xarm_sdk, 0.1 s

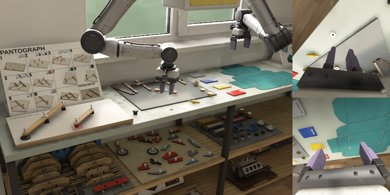R 165 -447 189, 0 0 -100, 0 -100 0, 94. L -6 162 81, 0 0 -100, 77 64 0, 31. Base. Camera -1130 929 600, 80 -47 -38, -50 -87 2
right.set_servo_cartesian([164.7, -446.8, 189.4, -179.9, 0.2, 0.1])
right.set_gripper_position(850)
left.set_servo_cartesian([-5.9, 162.4, 81.5, -180.0, -0.1, 129.5])
left.set_gripper_position(283)
base.move(0.0, 0.0, 0.0)

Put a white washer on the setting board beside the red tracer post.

right.set_servo_cartesian([164.8, -446.8, 189.3, -179.9, 0.2, 0.1])
left.set_servo_cartesian([-35.0, 158.7, 59.5, -180.0, 0.0, 122.0])
